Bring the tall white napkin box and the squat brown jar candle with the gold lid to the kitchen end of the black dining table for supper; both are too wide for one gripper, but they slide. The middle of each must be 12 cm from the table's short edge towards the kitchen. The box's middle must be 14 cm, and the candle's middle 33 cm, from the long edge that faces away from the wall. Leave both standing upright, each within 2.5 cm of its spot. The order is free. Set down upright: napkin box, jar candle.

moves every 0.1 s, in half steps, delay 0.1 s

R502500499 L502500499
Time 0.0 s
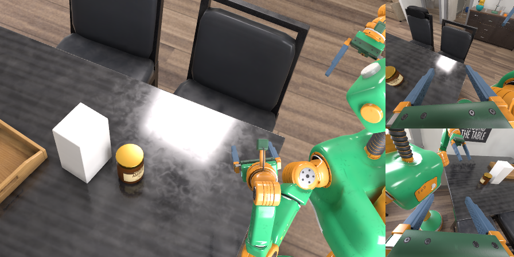C555 R617761474447553434421495561080e685754487 L553773427501553585599485508080e556789361

R502504499 L502504499
R502518499e500518500 L502518499e500518500
R502534499e500536500 L503534497e500534500
R502546499e503544500 L502546499e503546500
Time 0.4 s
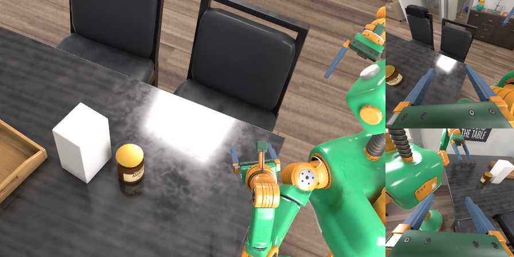C555 R617766474447553434421495561080e685758487 L553777426501553585599485508080e556793361

R502548499e504542499 L503548500e504548499
R504546499e503542500 L503544500e503544500
R504538499e500540500 L502538499e498538501
R502534499e499536498 L503536497e497536500
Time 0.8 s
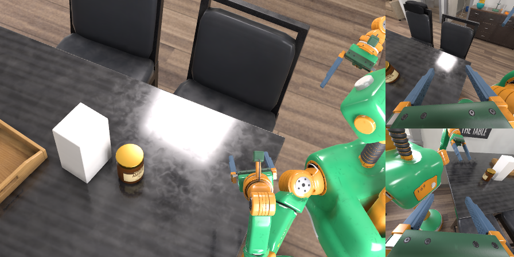C555 R617776474447553434421495561080e686767488 L553787427501553585599485508080e557803361

R502534499e497536500 L503534497e497532500
R503524497e496530498 L502522499e494522499
hold
R502500499 L502500499
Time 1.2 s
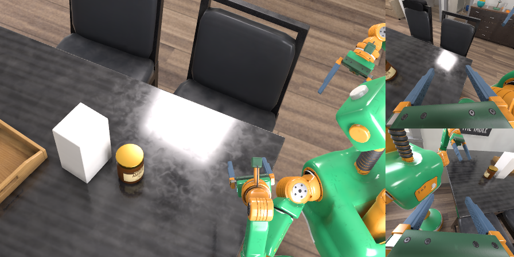C555 R617781474447553434421495561080e685773487 L553792427501553585599485508080e556808361

hold
hold
hold
L472504507494492499500
L439508516490482498500
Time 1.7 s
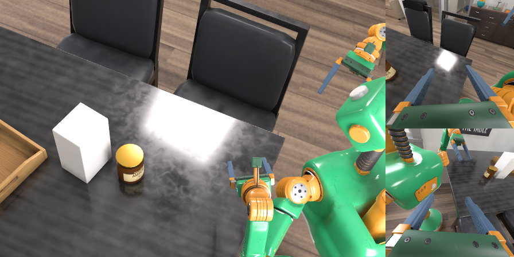C555 R617781474447553434421495561080e685773487 L552792427500554584598485509080e555807361

L420512521487474497500
L406514524486470499495
L400516526484468500500
L398518526484466500491
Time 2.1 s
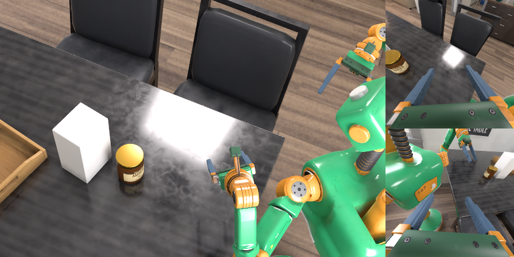C555 R617781474447553434421495561080e685773487 L533795432488562577595484528074e550799363

L398518523484464500500
L400516522484464500495e462470533
L398516523487466500500e460474543
L398514523488466502495e461480547
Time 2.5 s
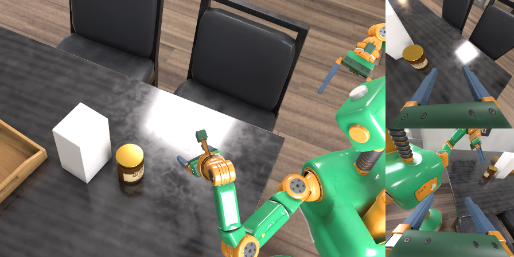C555 R617781474447553434421495561080e685773487 L510799437472572563585487552064e542792371

L398512523487466503500
L399510525488466502495
L402512525488466502500
L402512525490466503497
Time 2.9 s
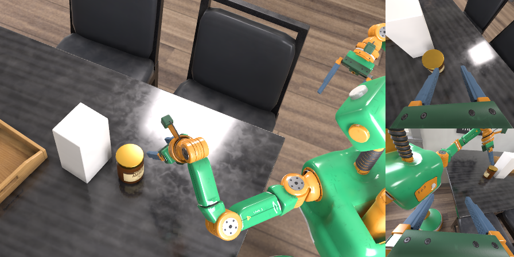C555 R617781474447553434421495561080e685773487 L487802443460578548570492571054e532790388

L406514524491466502500
L412516522491468502500
L425520519493472503500
L442522514494474505500
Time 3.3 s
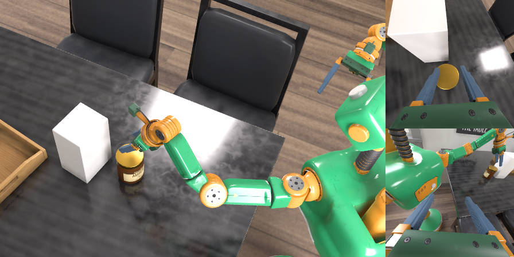C555 R616781474447553434421495561080e685773487 L466805448452582532552496585051e529788409

L455524508495478504500
L470522504497484503500
L483512501
hold
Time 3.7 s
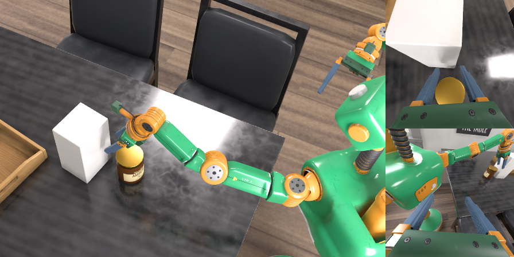C555 R617781474447553434421495561080e685773487 L457811450449583523540499592051e530783418

L502498499
hold
hold
hold
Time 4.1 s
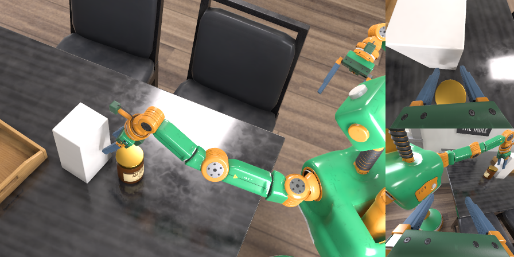C555 R617781474447553434421495561080e685773487 L456811450448582523539500592051e530783418

hold
L503518497500498503500
L502534496
L503538495501498502500
L508534494
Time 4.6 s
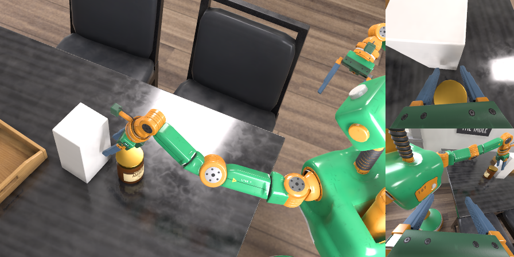C555 R617781474447553434421495561080e685773487 L456816450446581522538501592051e529790414

L514526492501498502500
L521516488
L530506486
L539502484499500496500
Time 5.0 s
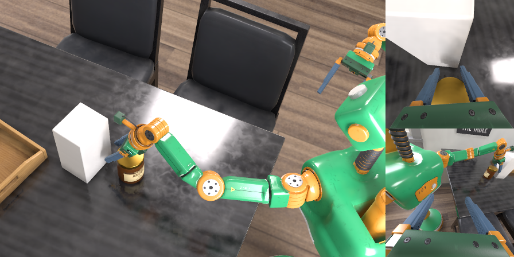C555 R617781474447553434421495561080e685773487 L459821449445580522537501593051e528794405

L545502479499500493500
L552500476499500493500
L560500475498498494500
L563500473497498493500
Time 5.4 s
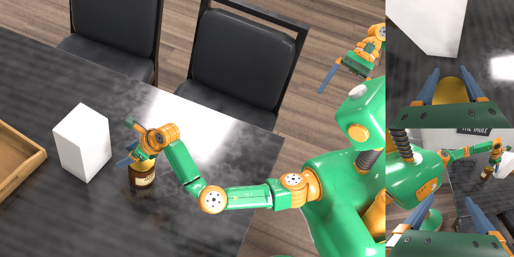C555 R616781474447553434421496561080e685773487 L470822445448583521537500593051e530792394

L564500471498500491500
L564500474498500491500
L562500475497500490500
L562500475497500490500
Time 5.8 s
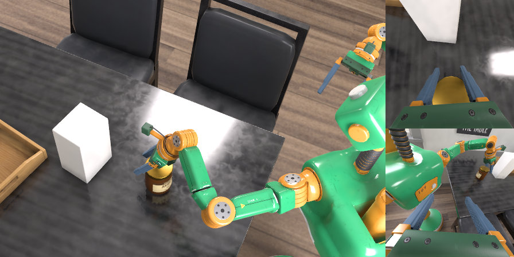C555 R617781474447553434420495560080e685773487 L483822439452585519536500593051e533787384

L563500473498498491500e514494473
L561498474498498491500e514498476
L562498475497500493500
L562500475497500493500
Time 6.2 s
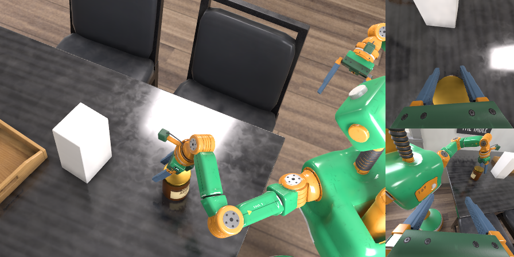C555 R617781474447553434421496561080e685773487 L497822434456588517535500594051e538785377

L562500475498500491500
L562500475498498491500
L561500477498498491500
L559500478498500491500
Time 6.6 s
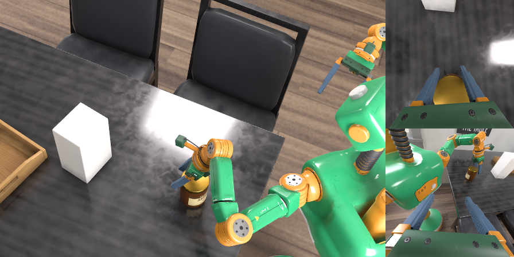C555 R617781474447553434421496561080e685773487 L511823428460591514534500594051e542784371

L553500480498500491500
L546500484497500493500
L538500487498500494500
L532498489
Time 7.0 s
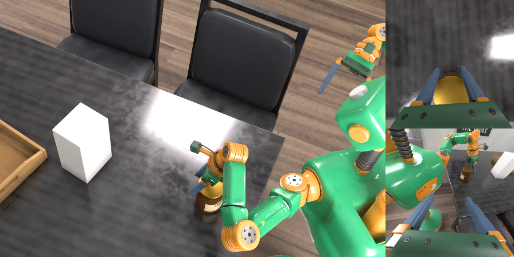C555 R617781474447553434421495561080e685773487 L522823424465593513534500594051e545784369

L519498492500500497500
hold
hold
hold
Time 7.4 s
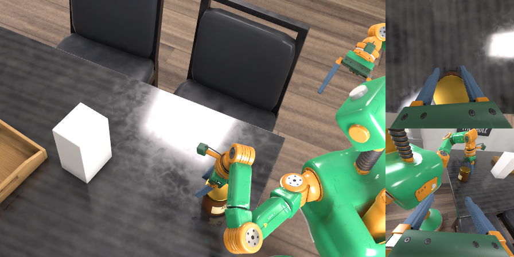C555 R617781474447553434421495561080e685773487 L525823423466593512534500594051e546784368

hold
hold
L504498499
hold
hold
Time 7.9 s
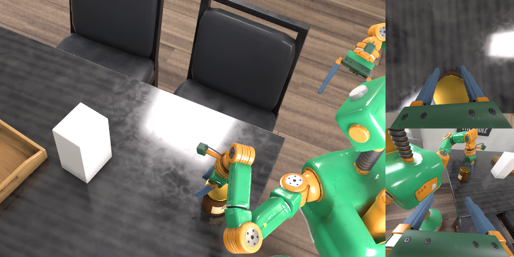C555 R617781474447553434421495561080e685773487 L525823423466593513534500594051e545784368

hold
L484490503504496499500
L463482505510490500500
L447486501516484500500
L437494495521478501500
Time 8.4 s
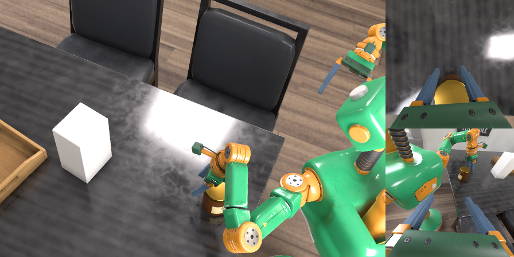C555 R617781474447553434421495561080e685773487 L519821424467593516529495595051e546784368

L428498491524474501500
L425498486525472503505
L422500486525472506500
L421500484525472506500
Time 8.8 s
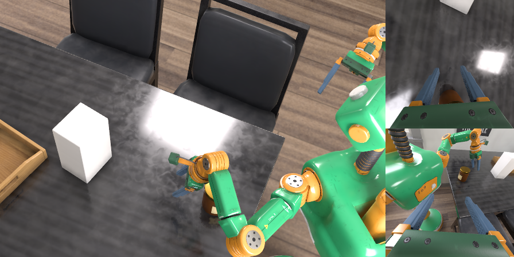C555 R617781474447553434421495561080e685773487 L503821422463589526511476597056e548786366

L421500484525472506500
L418500484525472506500
L417500483523472507500
L417500483525472508500
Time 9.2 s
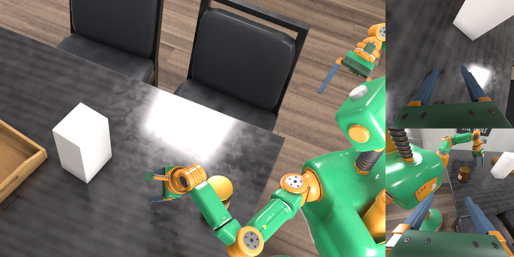C555 R617781474447553434421495561080e685773487 L484821419456583534492458591056e546788367

L417498487525472508500
L419498488525472508500
L418498491525472508500
L421498494525472508505
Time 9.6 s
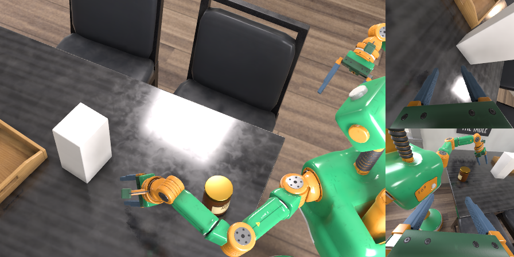C555 R617781474447553434421495561080e685773487 L466822417446574539477442578056e541790371

L423498498526472510500
L426498501526472510500
L430498505526474510500
L433498513526474510500
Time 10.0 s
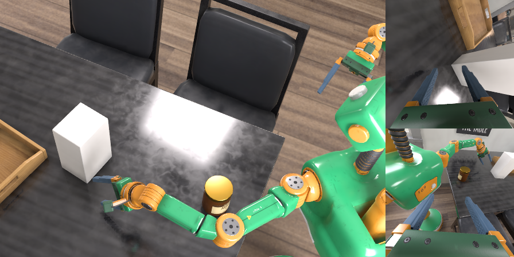C555 R617781474447553434421495561080e685773487 L448822417434563541466426559061e535792379

L437500517526474513500
L442500524526474513500
L449502529526476510503
L455504531524478511500
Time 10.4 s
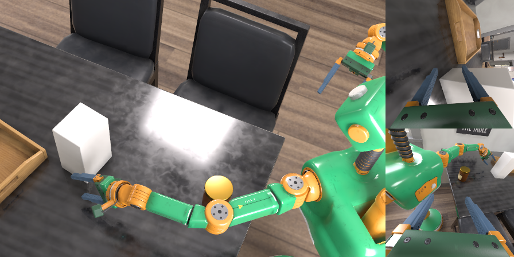C555 R617781474447553434421495561080e685773487 L435822422423550539463414536061e530794391

L465504530522482511495
L476504527518484509500
L483504524513488507500
L489506519512490506500
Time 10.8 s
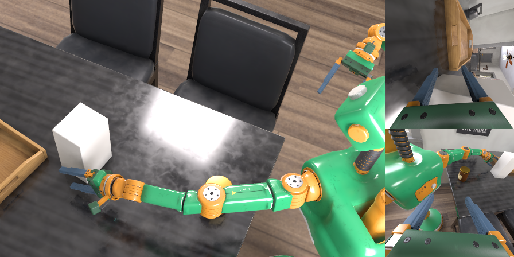C555 R617781474447553434421495561080e685773487 L427823429415539536466408518059e528797402

L498506510
hold
hold
L504498499
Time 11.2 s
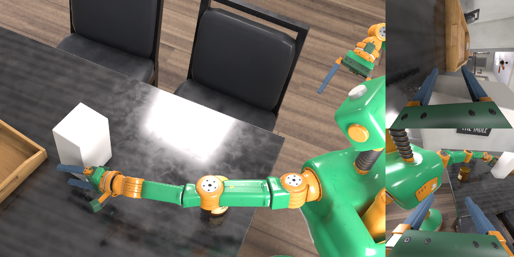C555 R617781474447553434421495561080e685773487 L425824431413536534467407513059e528798405

hold
L505496506
L508494517e499496493
L513494526500504500500e500494484
